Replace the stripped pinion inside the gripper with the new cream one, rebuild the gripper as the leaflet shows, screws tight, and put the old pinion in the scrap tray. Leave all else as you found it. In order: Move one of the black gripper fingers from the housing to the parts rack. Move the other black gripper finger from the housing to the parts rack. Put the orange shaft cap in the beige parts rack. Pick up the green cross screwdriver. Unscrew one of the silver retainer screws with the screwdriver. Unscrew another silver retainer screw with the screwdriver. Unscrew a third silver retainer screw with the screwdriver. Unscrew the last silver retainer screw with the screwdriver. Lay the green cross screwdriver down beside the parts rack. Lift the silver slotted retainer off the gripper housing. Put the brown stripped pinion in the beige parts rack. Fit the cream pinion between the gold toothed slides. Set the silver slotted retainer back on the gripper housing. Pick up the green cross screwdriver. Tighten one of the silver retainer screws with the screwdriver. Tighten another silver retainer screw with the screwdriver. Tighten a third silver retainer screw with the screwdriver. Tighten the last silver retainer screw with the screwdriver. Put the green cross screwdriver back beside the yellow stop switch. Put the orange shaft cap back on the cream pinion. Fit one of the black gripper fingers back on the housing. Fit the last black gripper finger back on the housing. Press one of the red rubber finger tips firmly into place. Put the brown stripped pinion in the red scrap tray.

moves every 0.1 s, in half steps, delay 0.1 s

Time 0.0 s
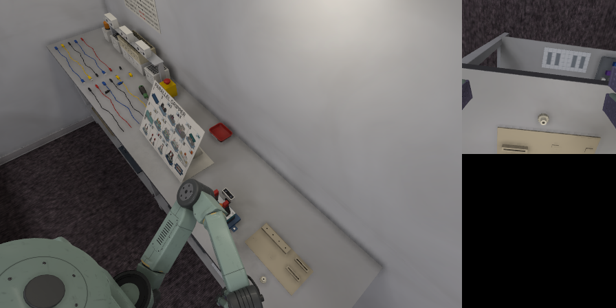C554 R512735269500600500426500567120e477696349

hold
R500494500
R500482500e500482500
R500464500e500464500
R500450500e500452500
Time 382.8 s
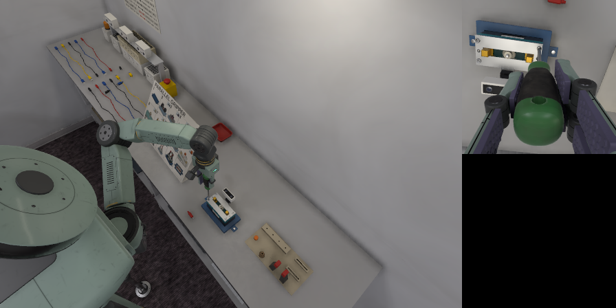C554 R484719377500600500433500574030e402686403

R500506500502608501500e505512506
R500506500500602500500
R500500500500566500500
R500494500500520500500
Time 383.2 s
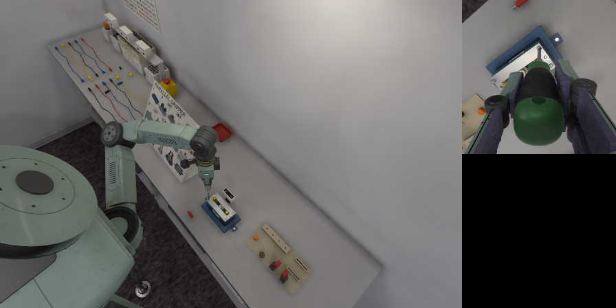C554 R484719377500600500499500600030e404689405

R498492499501460498500e483470486
R498494499501416498500e471444472
R498498499500394500500
R500498500500390500500e480452473
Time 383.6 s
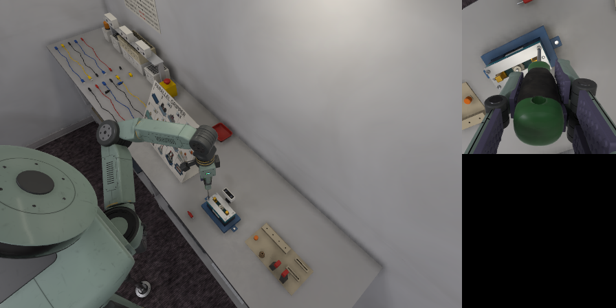C554 R484718377500600501465499594030e402685403

R500498500500388500500
R500500500500390500500e489476485
R500500500500390500500e497496498
R502500501500392497500e499508504
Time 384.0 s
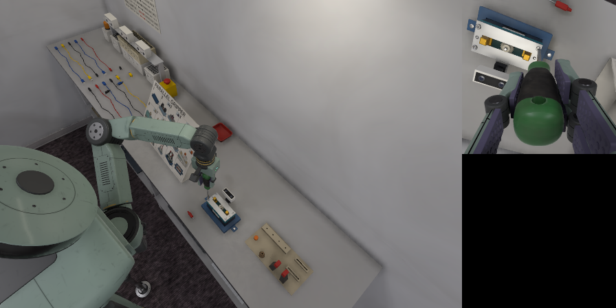C554 R484718377500600500408499539030e398676398

R500500500501392498500e498500499
R500500500500390500500e498496496
R500498500500388500500e500500500
R500498500500388500500e500502503
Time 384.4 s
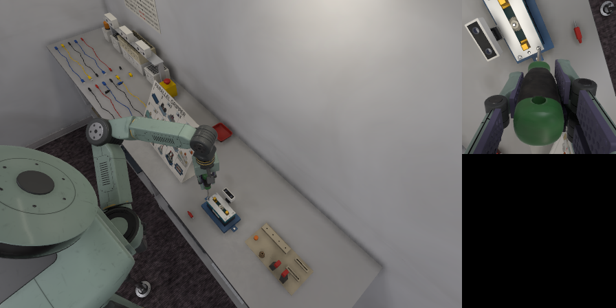C554 R484718377500600500407500463030e398676398

R500500500500390500500e500498500
R500500500500388500500e500496497
R500500500500390500500e500502500
R500500500500390500500e500504503
